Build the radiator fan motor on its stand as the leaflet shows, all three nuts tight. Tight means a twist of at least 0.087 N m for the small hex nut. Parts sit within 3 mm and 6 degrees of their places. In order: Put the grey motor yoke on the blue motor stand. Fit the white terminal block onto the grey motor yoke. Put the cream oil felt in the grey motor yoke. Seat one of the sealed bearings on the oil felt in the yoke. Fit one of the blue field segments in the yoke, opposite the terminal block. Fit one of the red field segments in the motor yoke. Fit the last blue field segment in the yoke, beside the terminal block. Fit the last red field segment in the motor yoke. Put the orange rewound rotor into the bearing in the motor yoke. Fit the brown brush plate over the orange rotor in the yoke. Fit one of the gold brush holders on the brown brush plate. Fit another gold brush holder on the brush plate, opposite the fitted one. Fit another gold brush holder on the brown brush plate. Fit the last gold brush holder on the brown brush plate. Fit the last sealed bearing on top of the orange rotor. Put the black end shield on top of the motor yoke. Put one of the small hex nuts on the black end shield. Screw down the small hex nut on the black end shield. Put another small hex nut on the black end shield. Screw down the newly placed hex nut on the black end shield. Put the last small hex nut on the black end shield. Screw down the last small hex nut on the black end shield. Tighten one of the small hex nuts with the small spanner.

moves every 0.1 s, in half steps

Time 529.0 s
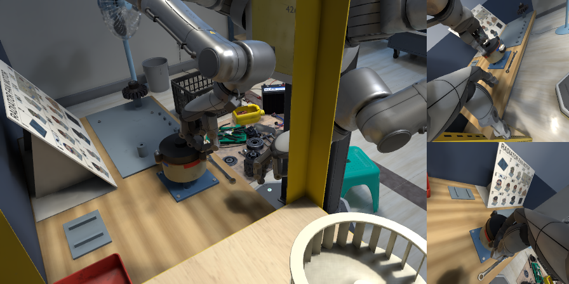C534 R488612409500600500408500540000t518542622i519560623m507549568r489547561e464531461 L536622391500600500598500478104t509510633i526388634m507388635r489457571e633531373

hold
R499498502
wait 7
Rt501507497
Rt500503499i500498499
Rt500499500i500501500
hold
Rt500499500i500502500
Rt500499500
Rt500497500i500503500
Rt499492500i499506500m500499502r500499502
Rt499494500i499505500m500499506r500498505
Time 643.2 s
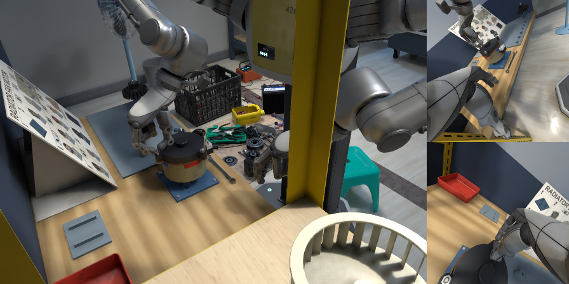C534 R462611410501600500410501457000t518541622i519560624m507549568r489546560e441521487 L535622391501600500598500478104t509510633i526388634m507388635r489457571e633531374

R502500501502536501500
R502500501500536500500
R502500501500534500500t500507498
R502500501500534500500
R502500501500534500500e520506474
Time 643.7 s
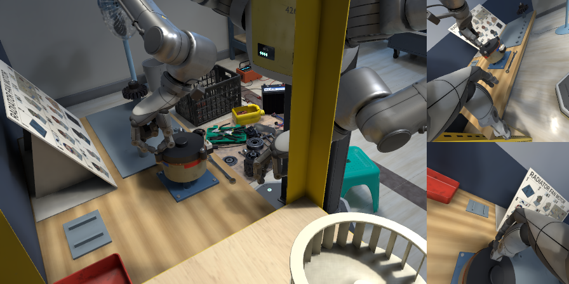C534 R462611410500600501401500490000t518541622i519560624m507549568r489546560e446523479 L535622391501600500598500478104t509510633i526388634m507388635r489457571e633531374

R502500501500534500500
R500500502500532500500t500506498
R500500502500532500500
R500500502500532500500
R500500502500532500500t500506498
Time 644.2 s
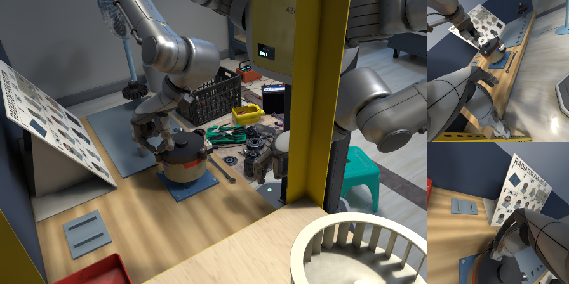C534 R463611410500600501402500521000t518541622i519561624m507549568r489546560e451525474 L536622391501600500598500478104t509510633i526388634m507388635r489457571e633531374

R500500502500530500500t500506498
R500502502500530500500t500506498
R500502502500530498500t500506498
R500500502500528498500t500506498
R500500502500526500500t500506498
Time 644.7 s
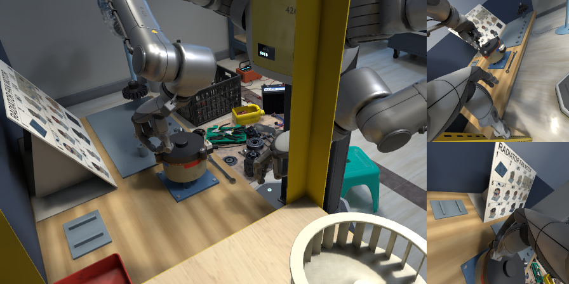C534 R463611410501600501412501548000t518541622i519560624m507549568r489546560e453529470 L536622391501600500598500478104t509510633i526388634m507388635r489457571e633531374

R500500502500520500500t500506497
Rt500506497
Rt499506498
Rt499506498
Rt499506498
Rt499506498
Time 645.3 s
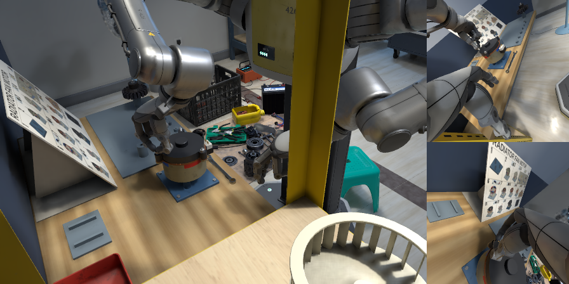C534 R463611410501600501415501553000t518541622i519560624m507549568r489546560e454530469 L536622391501600500598500478104t509510633i526388634m507388635r489457571e633531374

Rt500503499i501497499
Rt500499500i500499500
Ri500501500
hold
Rt500498500i500502500
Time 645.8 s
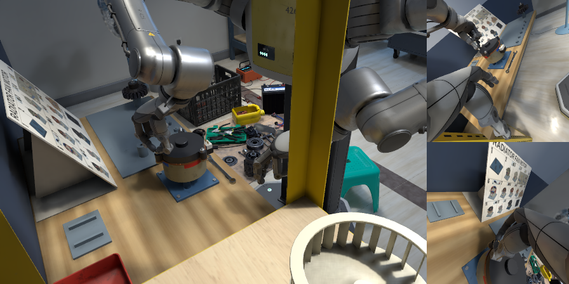C534 R463611410501600501415501553000t518540622i519561624m507549568r489546560e454530469 L536622391501600500598500478104t509510633i526388634m507388635r489457571e633531374

R501500504i500502500
Rt499495500i499506500m500500501r500500501
Rt499495500i499507500m500499506r500498505
Ri499504500r500499506
Rm499500506r500499506
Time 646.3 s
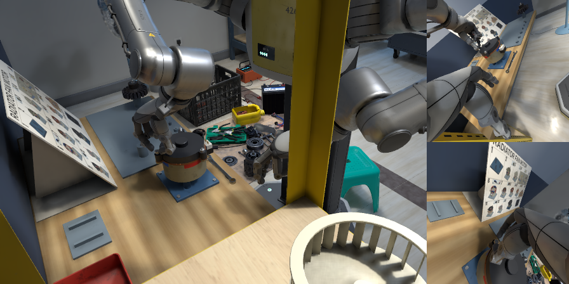C534 R463611410501600501415501553007t517535622i518568624m507548572r489545565e454530469 L536622391501600500598500478104t509510633i526388634m507388635r489457571e633531374

R500498502498494500500i500499500m499500506r500499506
R500498502498484500500m499499506
R499498504500476500500m500499504r500499503
R499498504500472500500m500500502
R501498504500470500500m500500501r500500501
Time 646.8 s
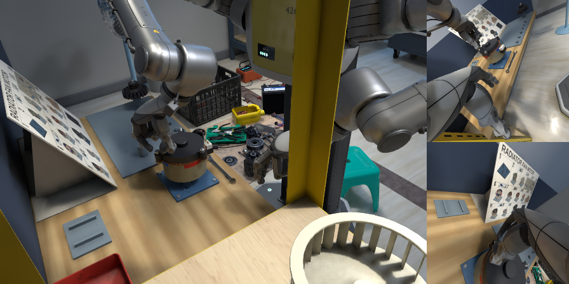C534 R462612410501600500408501539007t517534622i518568624m507547579r489543571e452528471 L536622391500600500598500478104t509510633i526388634m507388635r489457571e633531374

R500498502500470500500
R499496502500470500500
R499498504500470500500
R501498504498468500500
R501498504498468500500
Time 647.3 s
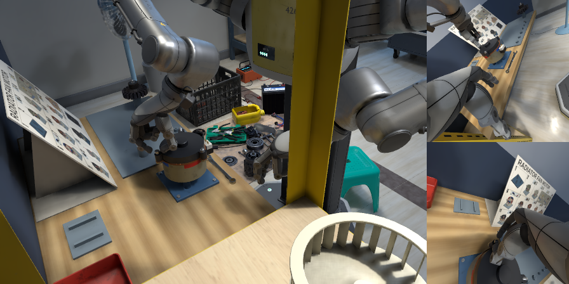C534 R462611410501600501400500510007t517534622i518568624m507546580r489544571e449525475 L536622391500600500598500478104t509510633i526388634m507388635r489457571e633531374

R501498504500466500500
R499498502500466500500
R499498502500466500500
R499498504500466500500
R501500504500466498500
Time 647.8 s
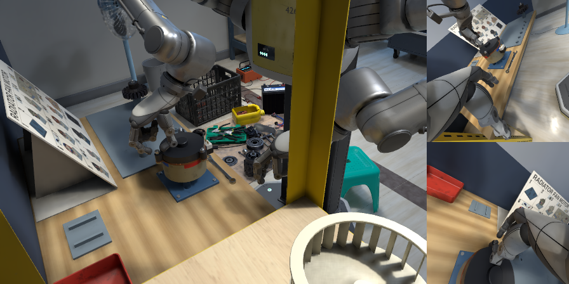C534 R462611410500600501403500477007t517534622i518568624m507546580r489544571e445522481 L536622391500600500598500478104t509510633i526388634m507388635r489457571e633531374

R501500504498466499500
R499498504498466500500
R499496502500466500500
R499498502500466500500
R499498502500466498500e482498527
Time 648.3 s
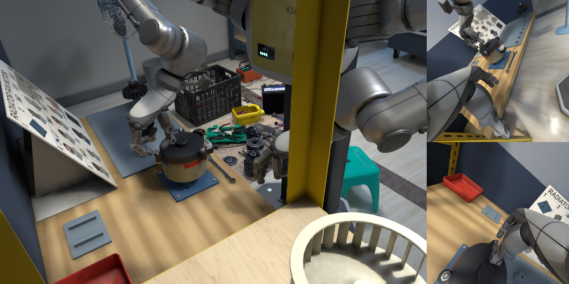C534 R463612409500600501415500447007t517534622i518568624m507546580r489544571e440522488 L536622391500600500598500478104t509510633i526388634m507388635r489457571e633531374

R499498502498464499500
R501498504498464500500
R501498504500466500500
R500498502500466498500
R499498502500468498500
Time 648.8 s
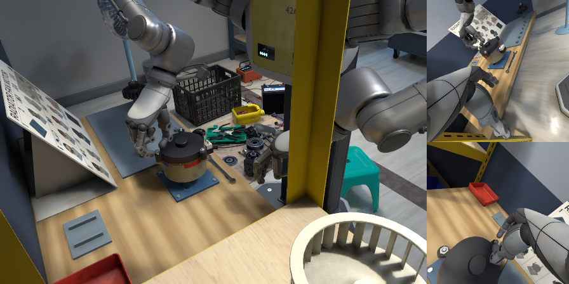C534 R463611409500600501438501422007t517534622i518568624m507546580r489544571e435522495 L536622391500600500598500478104t509510633i526388634m507388635r489457571e633531374

R499498504500468498500
R499498502498468499500
R500498502498468500500
R500498502500468500500
R499496502500468498500
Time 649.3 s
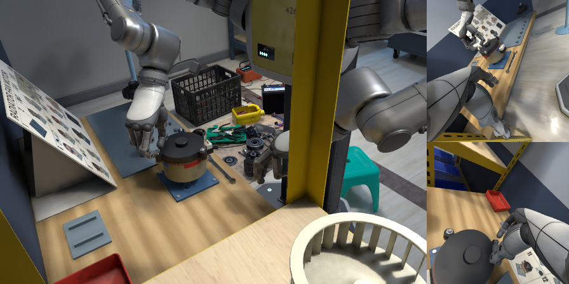C534 R463611409499600501465501406007t517534622i518568624m507546580r489544571e431525502 L536622391500600500598500478104t509510633i526388634m507388635r489457571e634531374

R499496502500470498500
R500498502500472498500
R499500502498472500500
R499500504498472500500
R501500504500480498500e492514508
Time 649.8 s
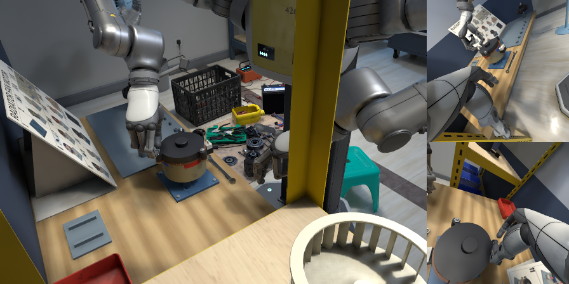C534 R463611409499600501492500400007t517534622i518568624m507546580r489544571e427529507 L536622391500600500598500478104t509510633i526388634m507388635r489457571e634531374

hold
hold
R499498502500500500500
hold
hold
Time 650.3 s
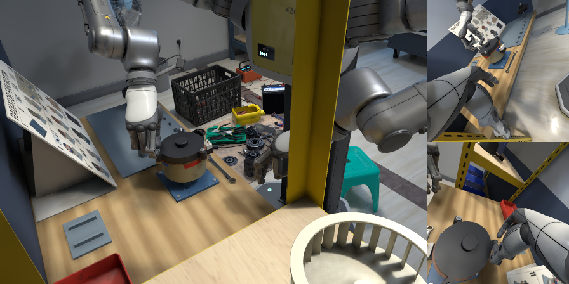C534 R463611409499600501496501400007t517534622i518568624m507546580r489544571e427529507 L536622391501600500598500478104t509510633i526388634m507388635r489457571e634531374

R501498504t500504500i500496500
Rt501505500i501495500
Rt501505500i501495500
Rt501505500i501494500
Rt501505500i500495500
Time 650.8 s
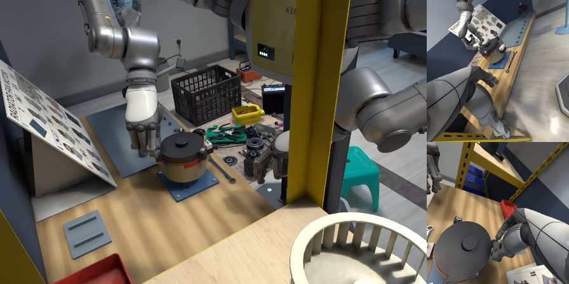C534 R463611409499600501496501400000t518540623i519562624m507546579r489544571e427529507 L536622391501600500598500478104t509510633i526388634m507388635r489457571e634531374

Rt501505500i500495500
Rt500502499i500498499
Rt500504498i501495497m500501499r500500498
Rt500505498m500500497r500500497
Rt501506498i501495498m500500496r500500497
Rt501507498i501494498r500500497
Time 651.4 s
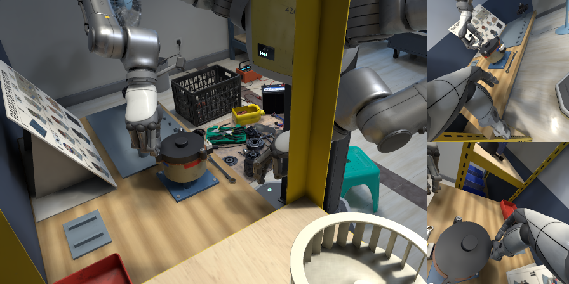C534 R463611409499600501496501400000t518541623i519560624m507547577r489544569e427529507 L536622391501600500598500478104t509510633i526388634m507388635r489457571e633531374

Ri501494497m500500497r500500497
Rt501507497m500500497r500500497
hold
Rt501507497m500500497r500501497
R501500504500506500500
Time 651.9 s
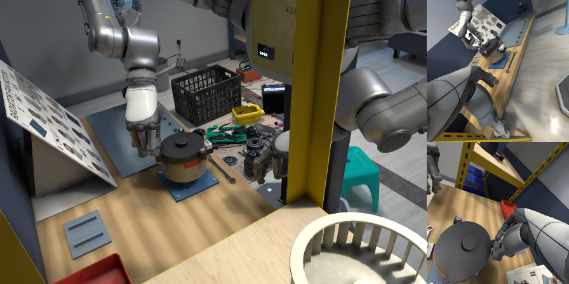C534 R463611409499600501496501400000t518541622i519560624m507547573r489544565e427529507 L536622391501600500598500478104t509510633i526388634m507388635r489457571e633531374

R501500504500516500500t501507497m500500497r500501497
R501500504500524500500
R503500503500528500500t501507498m500501498r500501498
R502500501500530500500
R500500502500530500500
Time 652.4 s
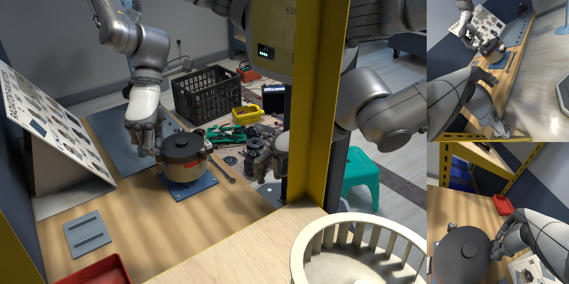C534 R463611409500600501474501403000t518541623i519560624m507548569r489546561e430525504 L535622391501600500598500478104t509510633i526388634m507388635r489457571e633531374

R501500504500530500500t501507497m500501499r500501499
R501502504500532502500
R501502504500532502500
R500500502500532500500
R500500502500534500500
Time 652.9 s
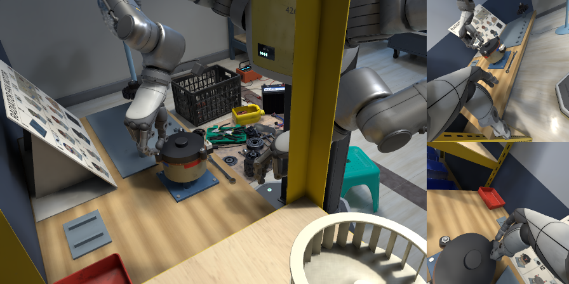C534 R462611409500600501447501415000t518541622i519560624m507549568r489546560e433522498 L536622391501600500598500478104t509510633i526388634m507388635r489457571e633531374

R501500504500534500500
R501500504500534502500
R501500504500534502500
R501500504500536500500
R501500504500536500500
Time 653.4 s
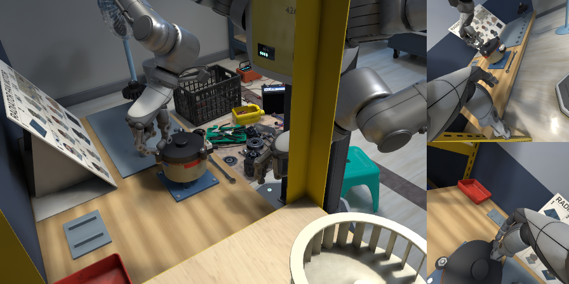C534 R462611410500600500422500438000t518541622i519560624m507549568r489546560e438521491 L536622391501600500598500478104t509510633i526388634m507388635r489457571e633531374

R501500504502534500500e525498467
R501500504502534500500
R501500504500536500500
R502500501500536500500
R502500501500534500500
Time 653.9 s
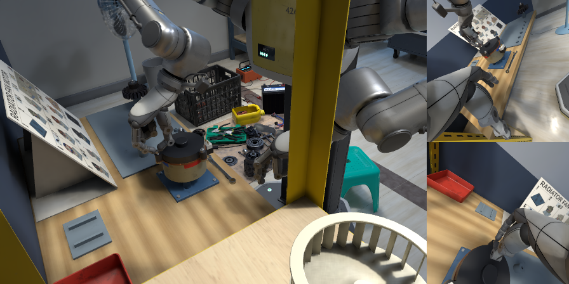C534 R462611410501600501405501467000t518541622i519560624m507549568r489546560e444521484 L536622391501600500598500478104t509510633i526388634m507388635r489457571e633531374

R502500501500534500500
R502500501500534500500
R502500501500534500500
R502500501500534500500
R502500501500532500500
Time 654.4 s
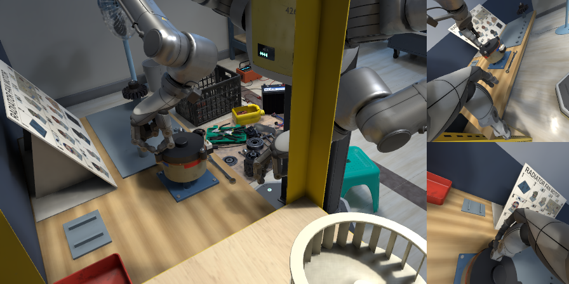C534 R462611410501600500400501500000t518541622i519560624m507549568r489546560e449523477 L535622391501600500598500478104t509510633i526388634m507388635r489457571e633531374

R502500501500532500500
R500500502500532500500
R500500502500530500500
R502500501500530500500
R502500501500530500500
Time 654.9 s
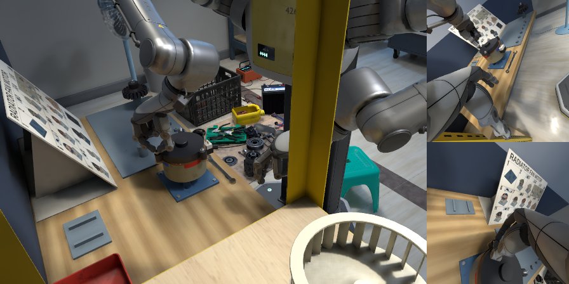C534 R463611410501600500404500529000t518541622i519560624m507549568r489546560e452526473 L536622391501600500598500478104t509510633i526388634m507388635r489457571e633531374

R500500502500530500500
R500500502500528500500
R500500502500526500500
R500500502500520500500
hold
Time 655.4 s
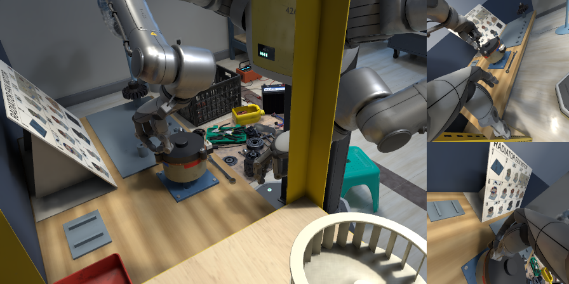C534 R463611410500600501415500552000t518541622i519560624m507549568r489546560e454529469 L536622391501600500598500478104t509510633i526388634m507388635r489457571e633531374

hold
Rt500505498i501495498
Rt500502499i500498499
Rt500499500i500501500
hold
Rt500498500i500501500
Ri500502500
Rt499497500i499504500
Rt499495500i499507500m500499503r500499503
Ri499505500m500499507r500499506
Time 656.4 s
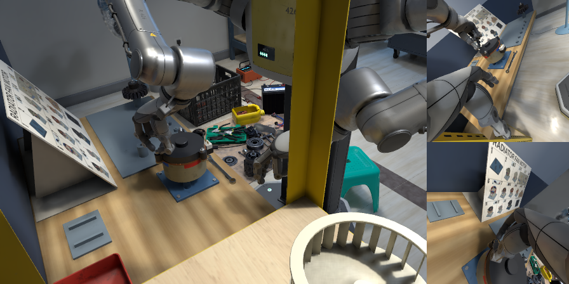C534 R463611410501600501415500553003t517537622i519565624m507548569r489546561e454529469 L536622391501600500598500478104t509510633i526388634m507388635r489457571e633531374

Ri500502500m500498508r500499506
Rm500499508r500499506
R499500502500490500500t500499500m500500505r500499505
R499500502500478500500r500498504
R499498504498472499500m500501502
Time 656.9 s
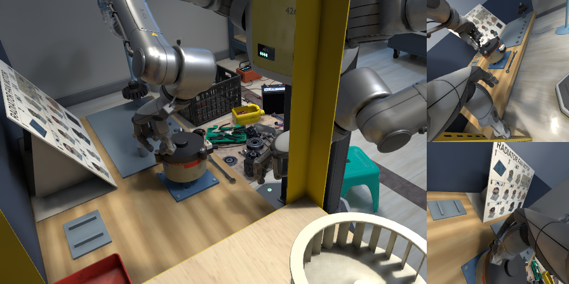C534 R463612410501600501411500546007t517534622i519568624m507547579r489544570e453529470 L536622391501600500598500478104t509510633i526388634m507388635r489457571e633531374

R499496504498472499500
R501496504500472500500m500500501r500500501
R500498502500470500500
R500498502500468500500
R501498504500468500500
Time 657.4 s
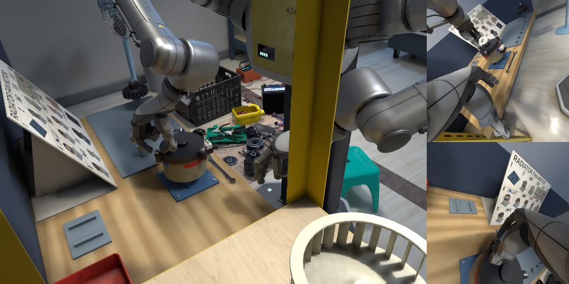C534 R462612410501600501402501519007t517534622i519568624m507547580r489543571e451525474 L536622391500600500598500478104t509510633i526388634m507388635r489457571e633531374

R499498504498468500500
R499498504498468500500
R499498504500468500500
R500498502500466500500
R500498502500466500500
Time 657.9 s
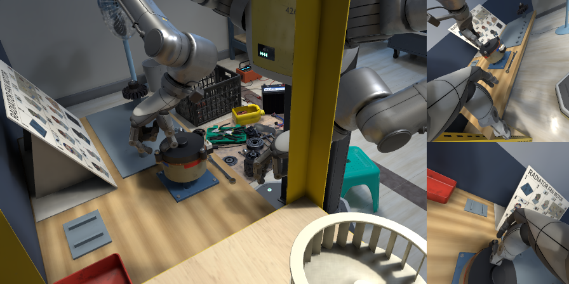C534 R462612410500600501401500487007t517534622i519568624m507547580r489543572e447523479 L536622391500600500598500478104t509510633i526388634m507388635r489457571e633531374

R499496504500466500500
R499498504500466498500e485492522
R500498502498466499500
R500498502498464500500
R500498502500464500500
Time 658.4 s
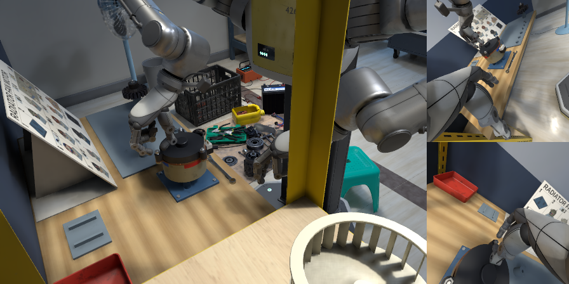C534 R463611410500600501411500455007t517534622i519568624m507547580r489543572e443520486 L536622391500600500598500478104t509510633i526388634m507388635r489457571e633531374

R500498502500466498500
R500498502500466498500
R499498502498466500500
R499498502498466500500
R499498504500466498500
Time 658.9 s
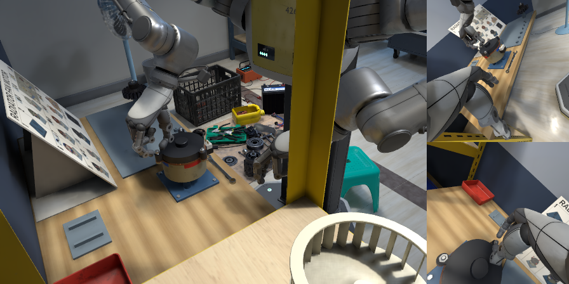C534 R463611409499600501430500428007t517534622i519568624m507547580r489543572e437521493 L536622391500600500598500478104t509510633i526388634m507388635r489457571e633531374

R501498504500466498500
R499498502500466500500
R499498502500468500500
R500498502498468499500
R499498502498468499500
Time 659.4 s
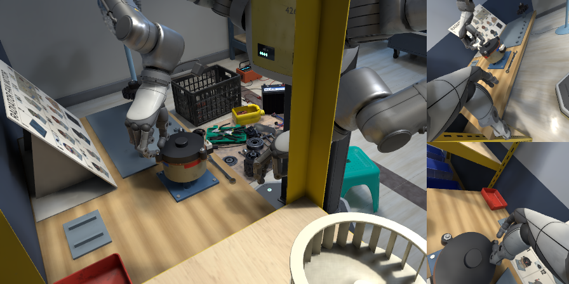C534 R463611409499600501457501410007t517534622i519568624m507547580r489543572e432523500 L536622391500600500598500478104t509510633i526388634m507388635r489457571e634531374

R499500504500470498500
R499498502500470498500
R500498502500470498500e489512515
R501498504500472498500
R500498502498474500500
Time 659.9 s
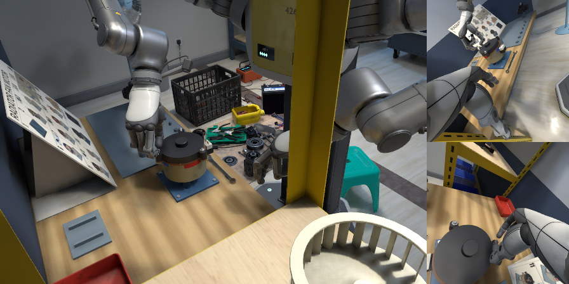C534 R463611409499600501484501401007t517534622i519568624m507547580r489543572e429526505 L536622391500600500598500478104t509510633i526388634m507388635r489457571e634531374

R499500502498476500500
R499500502500484498500
hold
hold
hold
Rt501503500i500497500
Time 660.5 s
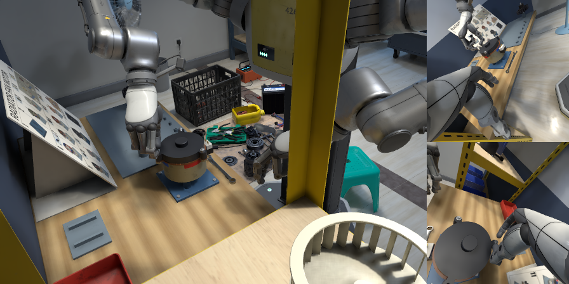C534 R463611409500600500496500400007t517534622i519568624m507547580r489543572e427529507 L536622391500600500598500478104t509510633i526388634m507388635r489457571e634531374

R501498504t501505500i500495500
hold
Rt501505500i501495500
Rt501505500i501495500
Rt500502500i500495500
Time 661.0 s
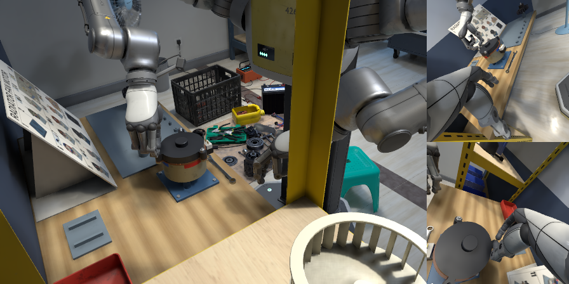C534 R463611409500600500496500400000t518540623i519561624m507547580r489543572e427529507 L536622391501600500598500478104t509510633i526388634m507388635r489457571e634531374

Rt500499500i500495500
Rt500503499i500498499r500500499
Rt501506498i501496497m500500497r500500497
Rt501507498
Rt501506498m500500496r500500497
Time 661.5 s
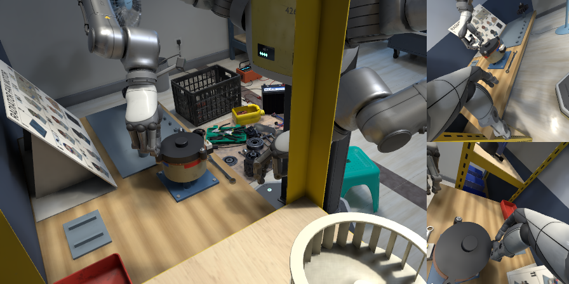C534 R463611409500600500496500400000t518540622i519560624m507547578r489543569e427529507 L536622391501600500598500478104t509510633i526388634m507388635r489457571e634531374

Rm500500497r500500497
Rm500500497r500500497
Rt500505498m500500497r500500497
hold
Rm500500497r500501498
hold
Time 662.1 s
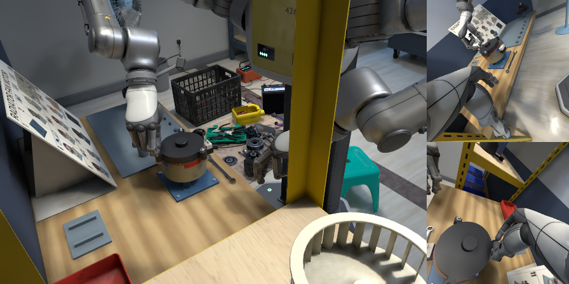C534 R463611409500600500496500400000t518540622i519560624m507547573r489544564e427529507 L536622391501600500598500478104t509510633i526388634m507388635r489457571e634531374

R501500504500506500500
R501500504500516500500
R501500504500524502500t501506498i501495498m500501499r500501499
R501498504500528502500
R501498504500530500500t500506498m500501498r500501498
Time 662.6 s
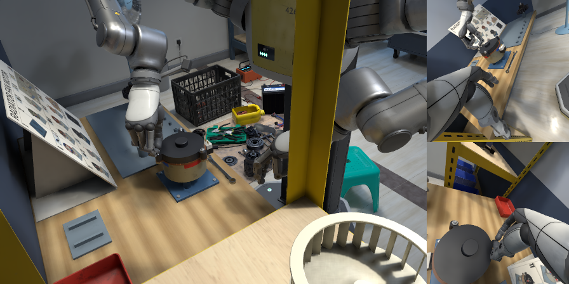C534 R463611409499600501480501402000t518541622i519560624m507548571r489545563e429526505 L536622391501600500598500478104t509510633i526388634m507388635r489457571e634531374

R501500504500530500500
R501500504500530500500t500506498m500500498r500501498
R501500504500532500500
R501500504500532500500
R501500504500532502500
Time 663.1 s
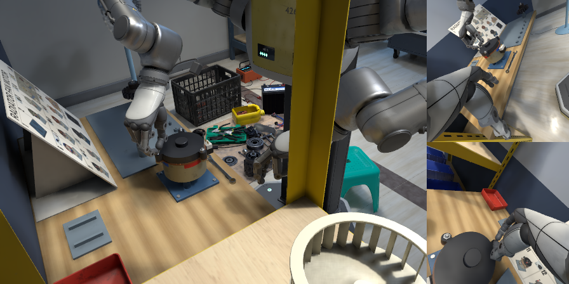C534 R463611409500600500452501412000t518541622i520560624m507548568r489546561e433523500 L536622391501600500598500478104t509510633i526388634m507388635r489457571e634531374

R501500504500534502500e522488466
R501500504500534500500
R501500504500534500500
R501500504500534500500
R501500504500534502500
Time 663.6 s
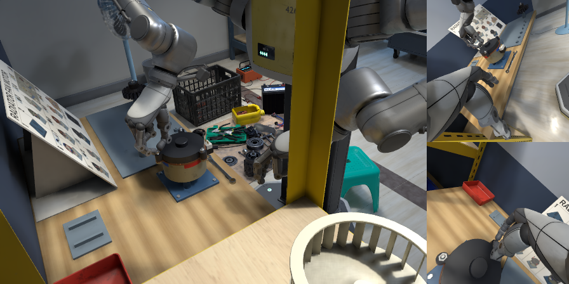C534 R463611409501600500426501432000t518541622i520560624m507548568r489546561e438520492 L536622391501600500598500478104t509510633i526388634m507388635r489457571e633531374

R501500504502534501500
R501500504502536500500
R500500502500536500500
R501500504500534500500
R501500504500534500500
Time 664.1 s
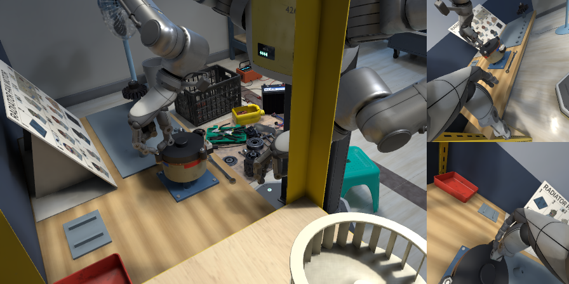C534 R462611410501600501408501460000t518541622i520560624m507548568r489546561e443520485 L536622391501600500598500478104t509510633i526388634m507388635r489457571e633531374

R501500504500536500500
R503500503500534500500
R502502501500534500500
R502502501500534500500
R502502501500534500500
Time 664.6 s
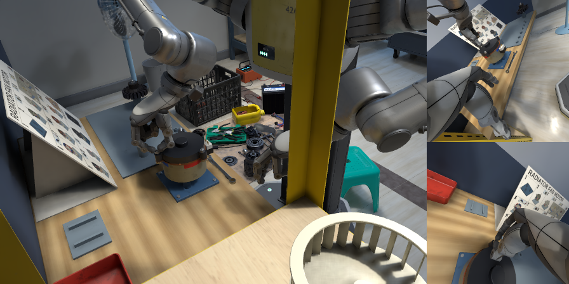C534 R462611410501600500400501493000t518541622i520560624m507548568r489546561e448522478 L536622391501600500598500478104t509510633i526388634m507388635r489457571e633531374

R502502501500532500500
R502500501500532500500
R502500501500532500500
R502502501500532500500
R502502501500530500500
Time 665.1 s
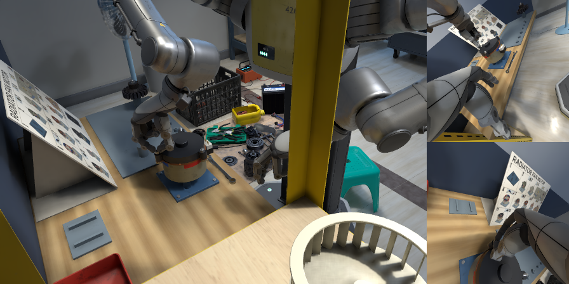C534 R462611410500600500403500524000t518541622i519560624m507548568r489546561e451525473 L535622391501600500598500478104t509510633i526388634m507388635r489457571e633531374

R502502501500530500500
R502502501500528498500
R502502501500528498500
R502502501500526500500
R502502501500520500500
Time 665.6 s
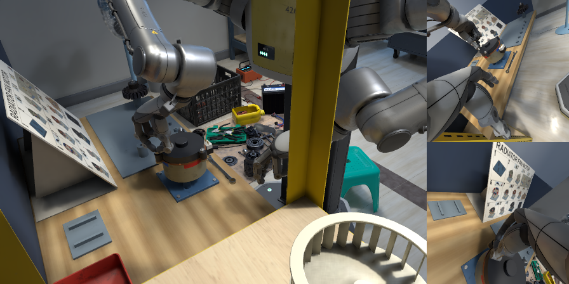C534 R463611410500600500413500550000t518541622i519561624m507548568r489546561e454529470 L535622391501600500598500478104t509510633i526388634m507388635r489457571e633531374

hold
hold
hold
R500498502500500500500
hold
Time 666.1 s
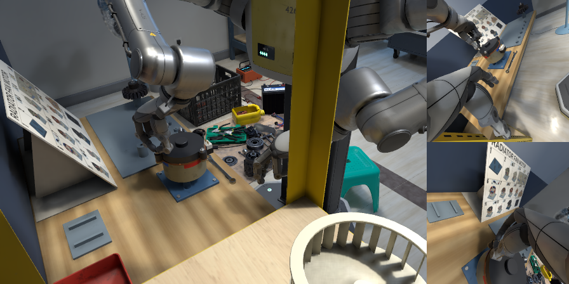C534 R463611410500600500416500554000t518541622i519561624m507548568r489546561e454529469 L536622391501600500598500478104t509510633i526388634m507388635r489457571e633531374

hold
hold
hold
hold
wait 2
Rt500505498i501494497m500501499
